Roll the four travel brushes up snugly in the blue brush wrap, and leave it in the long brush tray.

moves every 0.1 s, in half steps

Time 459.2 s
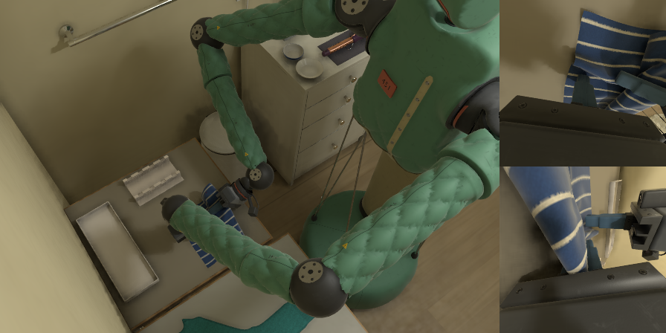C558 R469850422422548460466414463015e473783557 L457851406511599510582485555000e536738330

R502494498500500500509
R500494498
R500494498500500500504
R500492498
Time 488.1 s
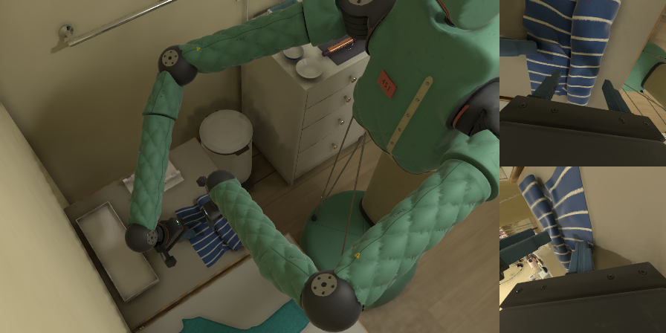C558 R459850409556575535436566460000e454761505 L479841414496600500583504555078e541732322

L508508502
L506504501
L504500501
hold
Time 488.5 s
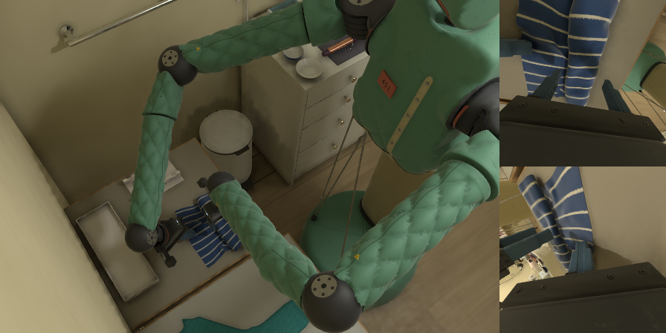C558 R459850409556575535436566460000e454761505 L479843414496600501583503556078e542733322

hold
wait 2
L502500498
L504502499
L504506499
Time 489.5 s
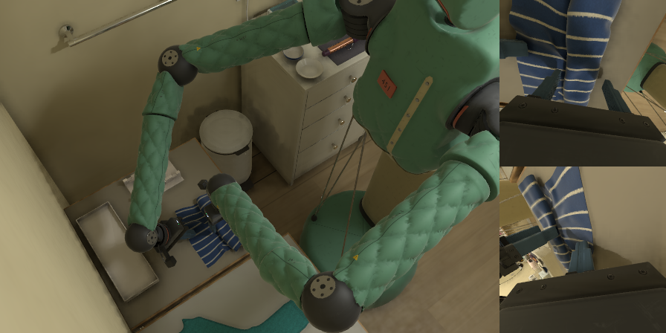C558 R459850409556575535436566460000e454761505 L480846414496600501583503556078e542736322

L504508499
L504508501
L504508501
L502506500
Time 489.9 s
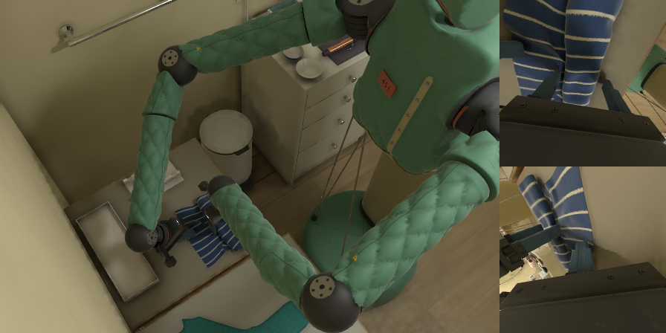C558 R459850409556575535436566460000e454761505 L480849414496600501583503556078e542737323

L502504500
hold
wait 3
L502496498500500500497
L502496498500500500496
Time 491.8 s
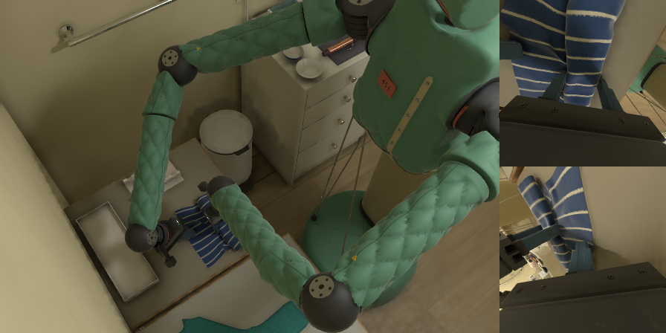C558 R459850409556575535436566460000e454761505 L479849414497600501583502556059e542738323

L505498503500500502497
L507498504
L508496502502500500497e497502503
L508498502e497502503
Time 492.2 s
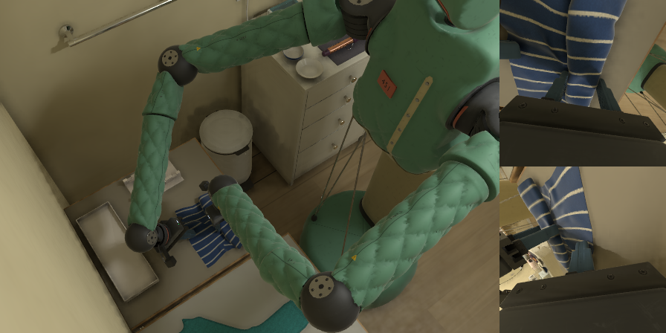C558 R459850409556575535436566460000e454761505 L480849415496600501583503556053e541737323

L506498501500500500497e499508504
L505496503
L505496503500500500497
L506498501
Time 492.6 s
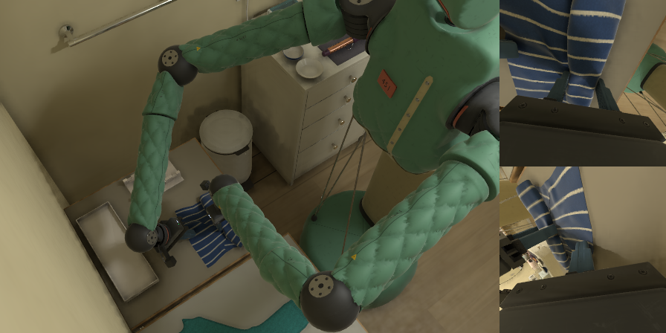C558 R459850409556575535436566460000e454761504 L481849415496600501583503555048e541737323

R504502499 L504498499500500500497
hold
L502498500500500500497
hold
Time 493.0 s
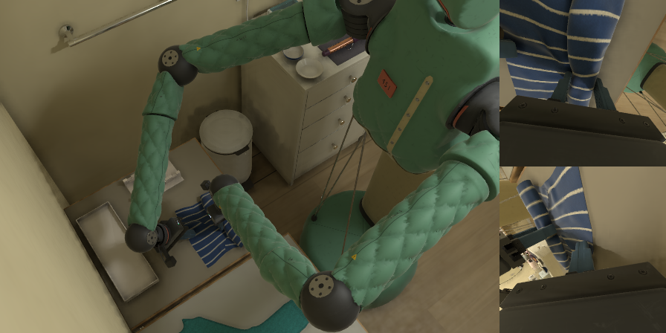C558 R459850409556575535436566460000e454761504 L481849415497600501583502555042e541737323

R504500501
L502496498
hold
hold
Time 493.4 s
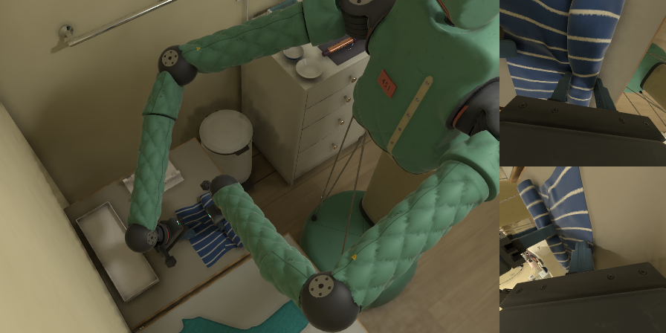C558 R459850409556575535436566460000e454761504 L481849415497600501583502555042e541737323

L502498500500500500505
hold
hold
L504496499500500500497
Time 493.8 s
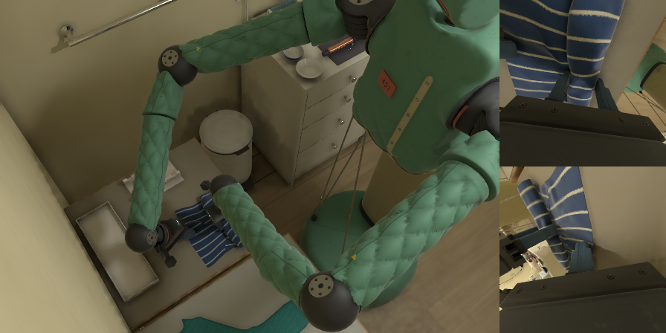C558 R459850409556575535436566460000e454761504 L481849415497600501583502555047e541737323

hold
hold
L502498500
hold
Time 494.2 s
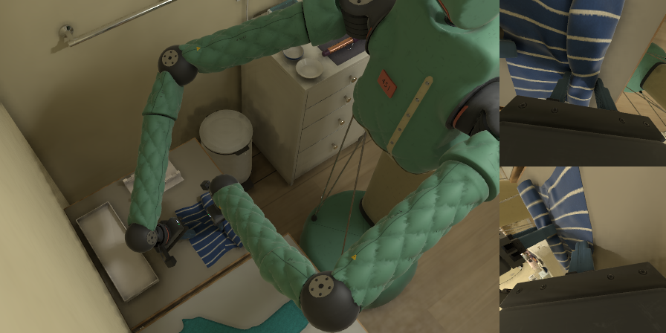C558 R459850409556575535436566460000e454761505 L481849415497600501583502555044e541737323

hold
hold
hold
hold
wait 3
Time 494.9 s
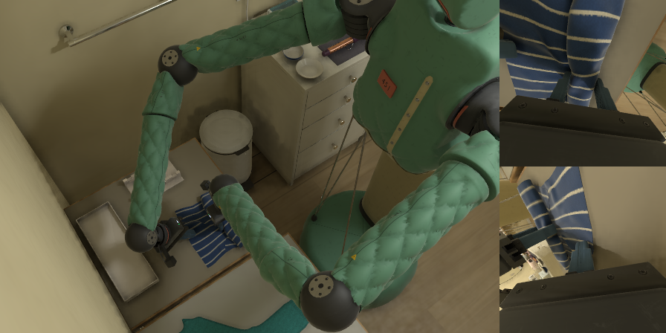C558 R459850409556575535436566460000e454761505 L481849415497600501583502555044e541737323

hold
hold
hold
hold
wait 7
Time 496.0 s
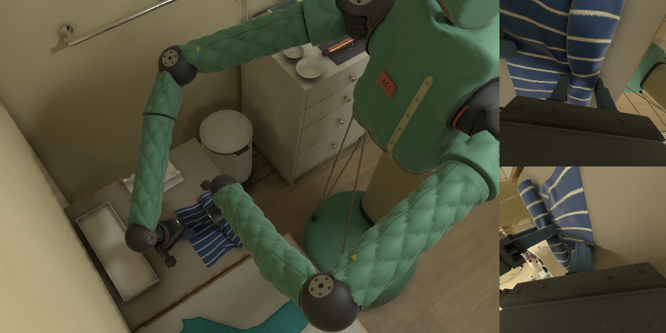C558 R459850409556575535436566460000e454761505 L481849415497600501583502555044e541737323

hold
hold
hold
hold
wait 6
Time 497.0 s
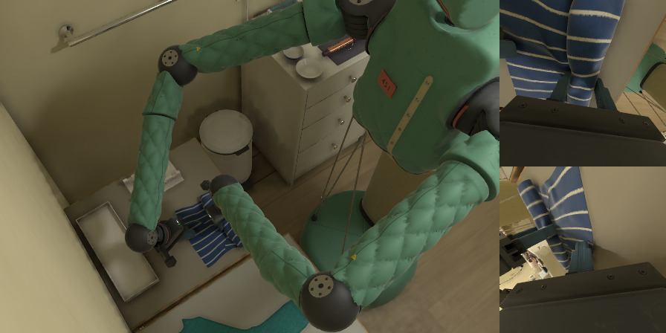C558 R459850409556575535436566460000e454761505 L481849415497600501583502555044e541737323

hold
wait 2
L504498501500500500497
L506496501500500500496
L508496502500500502508
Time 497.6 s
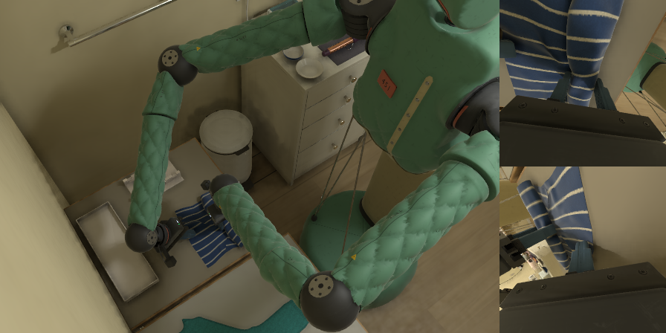C558 R459850409556575535436566460000e454761505 L482849416497600501583502556040e541737323

hold
L506498501500500500497
hold
L504498501
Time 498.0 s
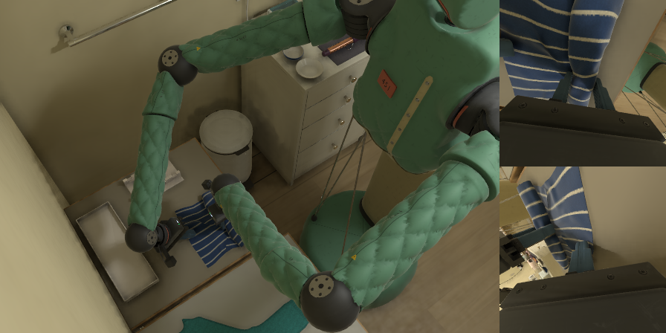C558 R459850409556575535436566460000e454761505 L482849416496600501583503556039e541737323

L504498501
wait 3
R502496500 L504498501500500500505
R500488500498502502500 L504498501500500500510
R498478502495504503500
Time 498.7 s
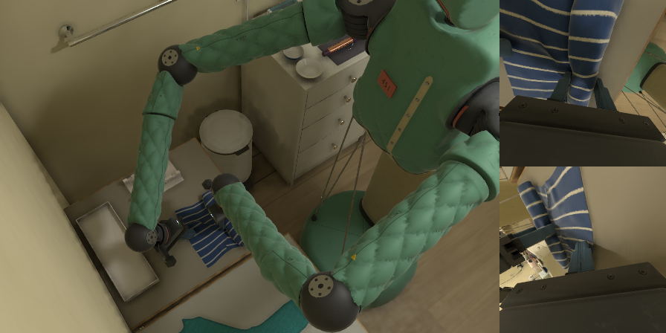C558 R459849410556575535436566460000e454761505 L482849416496600500583503556043e541737323

R497474505493504503500
R493474511488504506500 L502496498
R490476516484506509500
R484478525482508508500 L502492498
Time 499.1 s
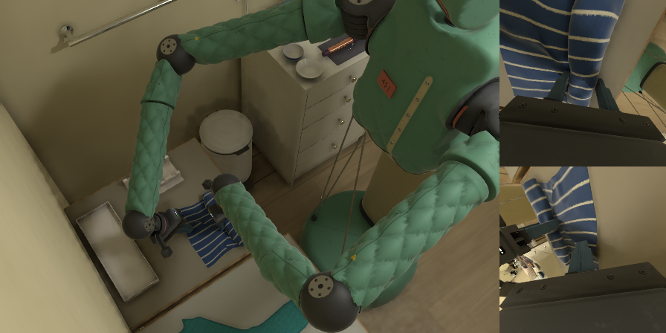C558 R457844412553581526431559457000e453758514 L482849416497600500583503556049e541737323

R482480533482508508500 L502486500
R480482541482508508500e500488562 L502478500
R480484543482506508500 L502474500
R480486543481506510500 L502470502
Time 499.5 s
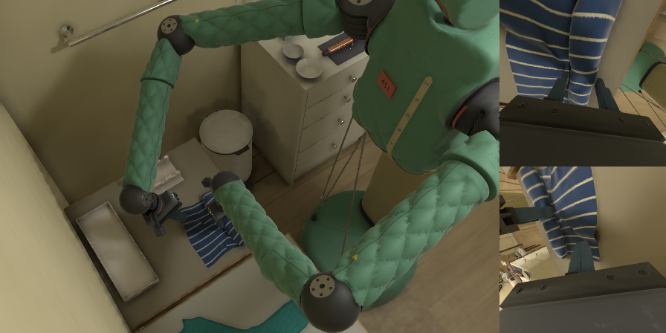C558 R452841420549586511426548454000e453754531 L482845416497600500583503556049e542736322

R482490541481506510500 L501470504502500500497e495486503
R485494538480506508500 L503474507e495490505
R487496538479506510500 L504480509500500500500
R489496541479506510500 L504488509500500500497
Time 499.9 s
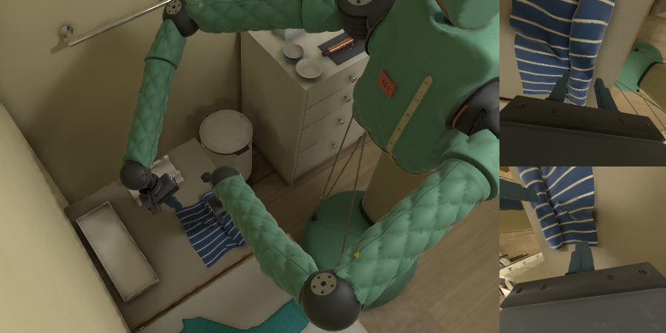C558 R448840429543590496420535451000e457753547 L482840418496600501583502556046e541732322

R493496539477504509500 L504492509
R495498540477504509500 L505494507500500500497
R497498538477504509500 L505496505
R499496533482504506500 L503498503500500500497
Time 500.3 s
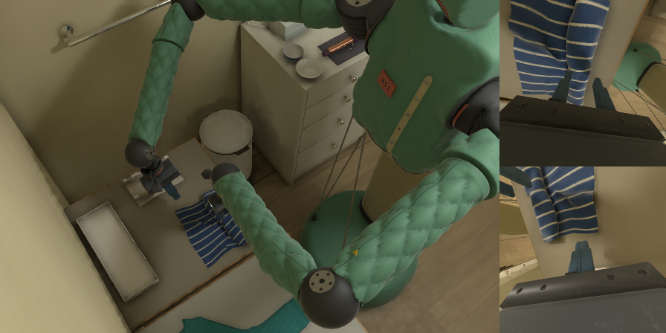C558 R446840438536591479417521449000e462752563 L483840419497600501583502556040e541732323

R502496525487504505500
R502494511 L502498498500500500497
hold
L502498498500500500497
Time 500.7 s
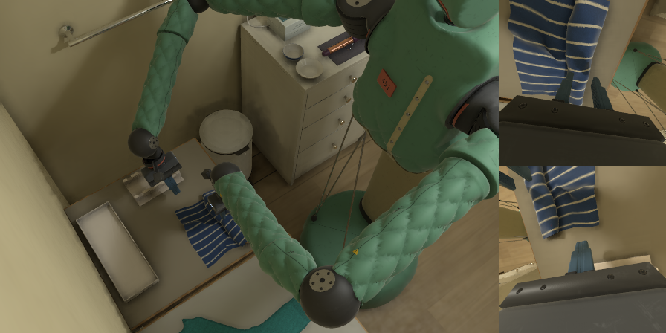C558 R446840442534590473416516449000e465751569 L483840419497600501583502556034e541732323

hold
L502496500500500500497
hold
L502496498500500502497
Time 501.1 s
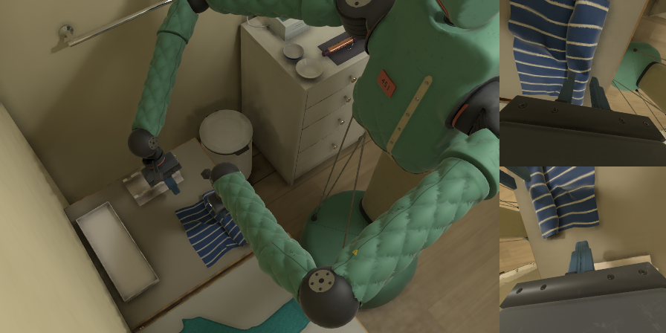C558 R446840442534590473416516449000e465751570 L482840419497600501583502556028e540732323

hold
L504498499500500500497
hold
L502498500500500500497
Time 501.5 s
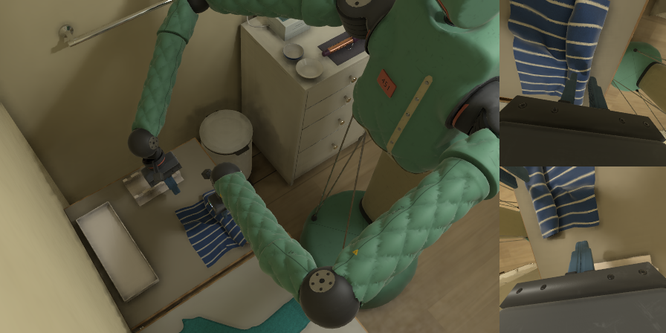C558 R446840442534590473416516449000e465751569 L483840419497600501583502556022e541732323

hold
L502496500500500500497
hold
L502498498500500500497
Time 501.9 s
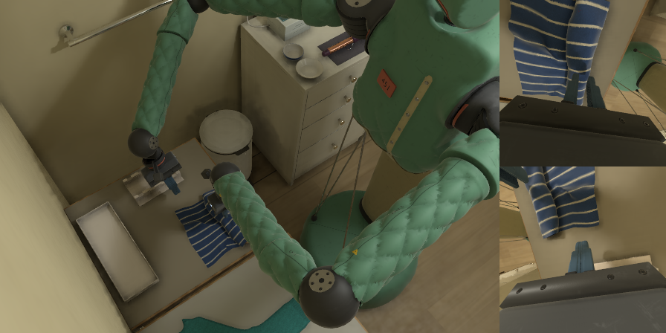C558 R446840442534590473416516449000e465751569 L482840419497600501583502556016e540732323

L504498499
L504498499500500500497
L502500500
L502504500
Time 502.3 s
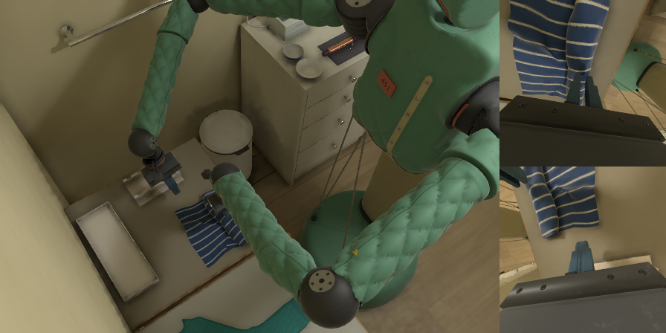C558 R446840442534590473416516449000e465751569 L483840419497600501583502556010e540732323

L504506501
L504506499
L502506498
L502506498500500502503
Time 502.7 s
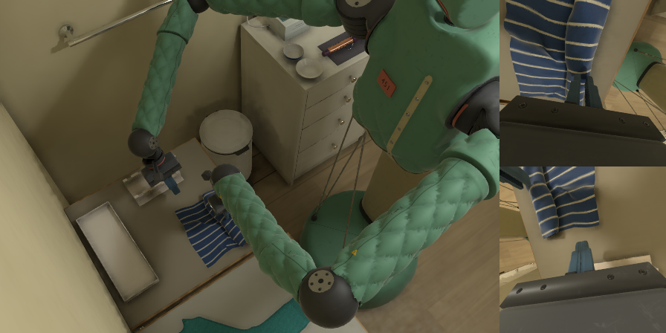C558 R446840442534590473416516449000e465751569 L483842419497600501583502556010e540733324

L502504500
L502502500500500500497
hold
L502500498
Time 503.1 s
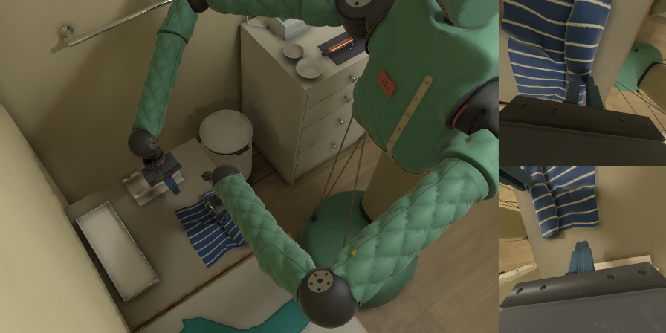C558 R446840442534590473416516449000e465751569 L483843419497600501583502556010e540734324

L502500498500500500497
hold
L502498500500500500505
L502500500
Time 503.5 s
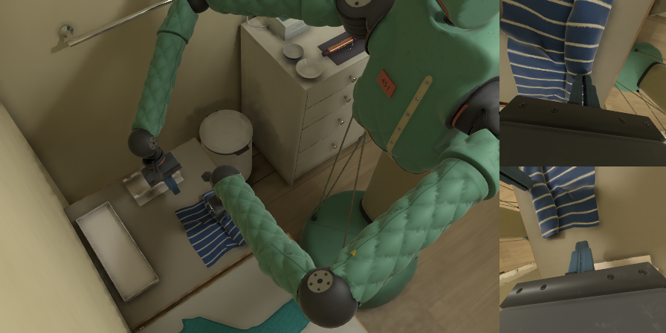C558 R446840442534590473416516449000e465751569 L482843420497600501583502555005e540735324

hold
L504500499
L504500499500500502497
hold
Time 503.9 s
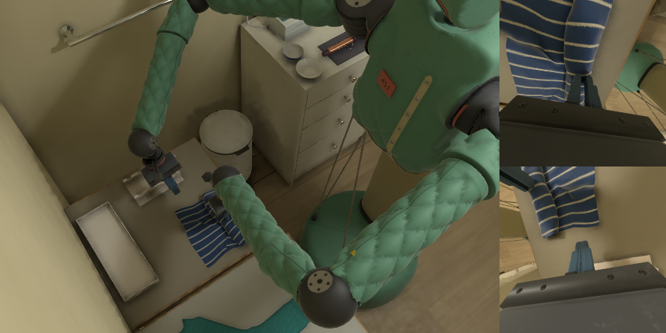C558 R446840442534590473416516449000e465751569 L483844419496600500583503555002e540735324

hold
L502498498500500500507
hold
hold
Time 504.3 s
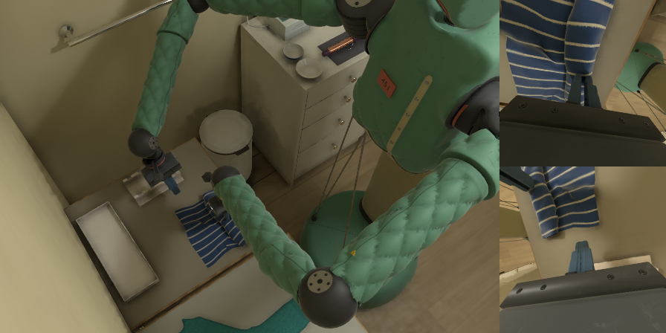C558 R446840442534590473416516449000e465751569 L483844419496600500583503555008e540735324

hold
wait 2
L502498500
hold
L500500498
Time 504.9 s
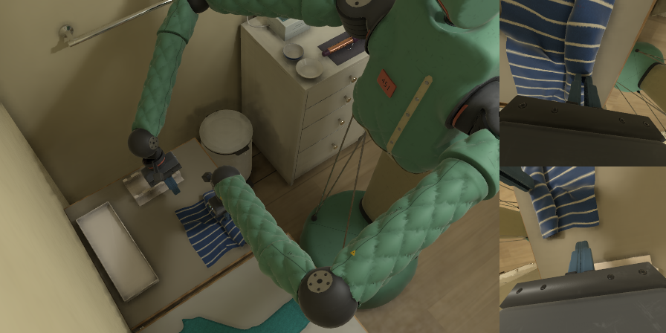C558 R446840442534590473416516449000e465751569 L483844419496600500583503555008e540735324

L497500495
L497500495
L497500495
L497500497
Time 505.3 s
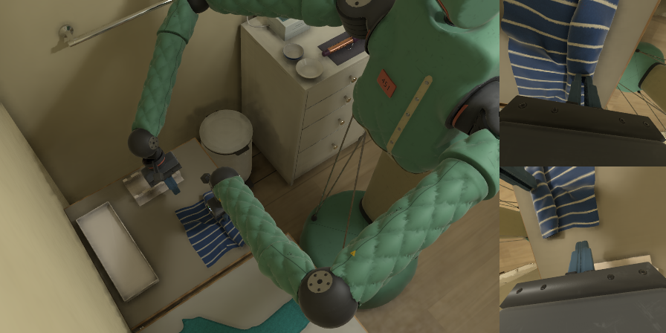C558 R446840442534590473416516449000e465751569 L481845419496600500583503556008e540735324

L495498497
L495498495
L497498495
L497498495
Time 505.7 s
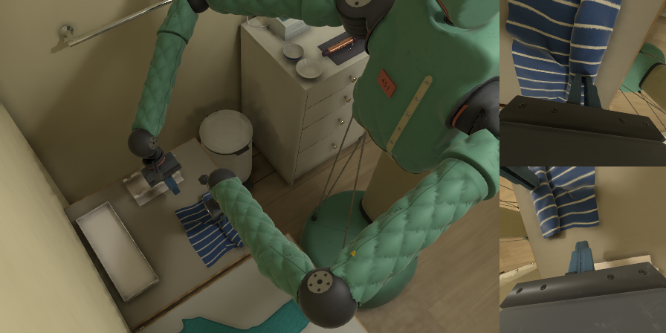C558 R446840442534590473416516449000e465751569 L480845418497600500583503555008e540736324

L495500495
L495500495
L495500495
L495498495
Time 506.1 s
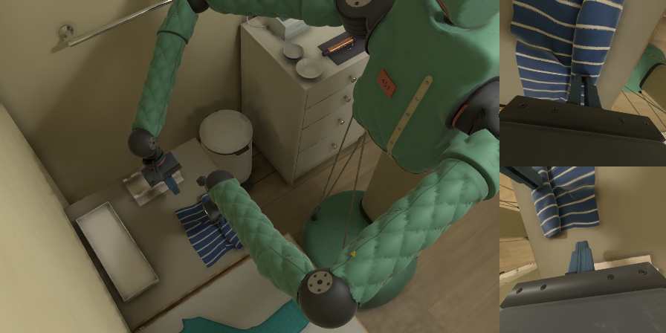C558 R446840442534590473416516449000e465751569 L478846417497600500583503556008e540736324

L497498495
L497498497
L497500497
L497500495
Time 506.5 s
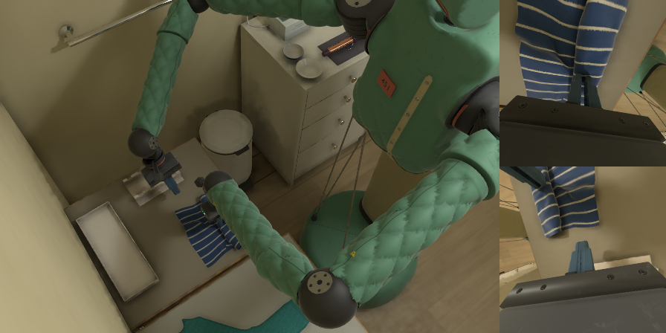C558 R446840442534590473416516449000e465751569 L477846416496600500583503555008e540736324

L495500495
L495500495
hold
L498498498
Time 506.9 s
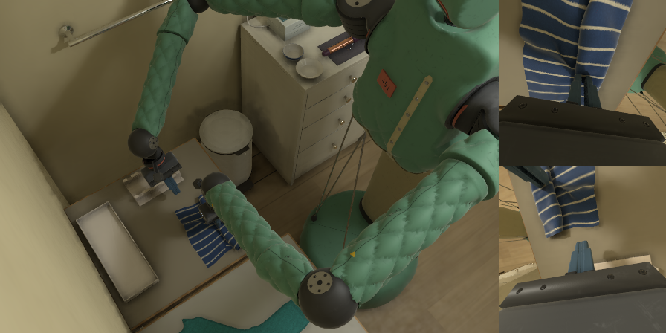C558 R446840442534590473416516449000e465751569 L476846415496600500583503555008e541737324

L500498498
hold
hold
hold
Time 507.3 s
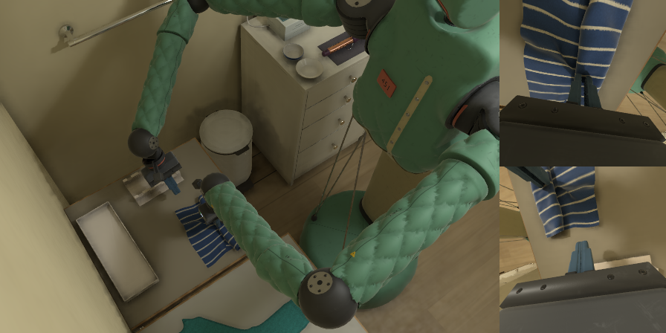C558 R446840442534590473416516449000e465751569 L475846415496600500583503555008e541737324

L500498498
hold
L498500498
L497500495
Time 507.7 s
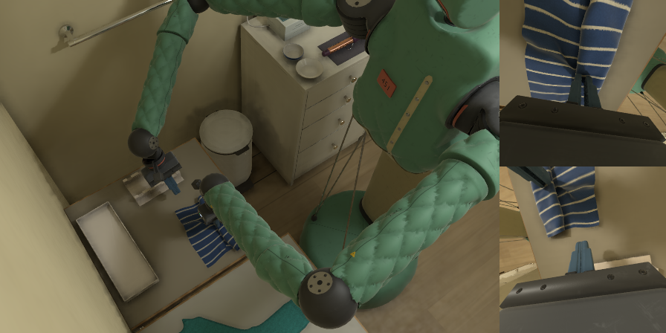C558 R446840442534590473416516449000e465751569 L475846415496600500583503555007e541737324

L495498495
L493500494
L495500495
L495500495
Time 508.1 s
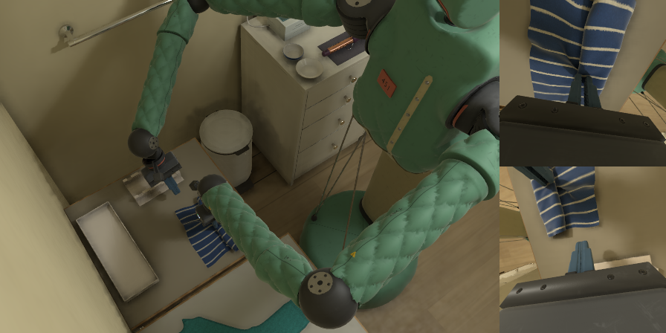C558 R446840442534590473416516449000e465751569 L473846414496600501583503555007e541737324

L495500493
L495500493
L495498495
L495498495
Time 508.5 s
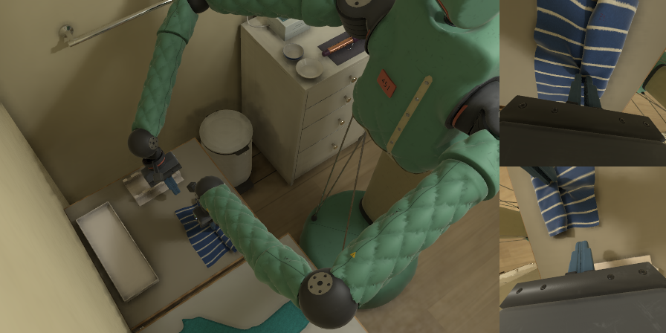C558 R446840442534590473416516449000e465751569 L471846412496600501583503556008e541737324

L495498495
L495498495
L497500495
L495500495
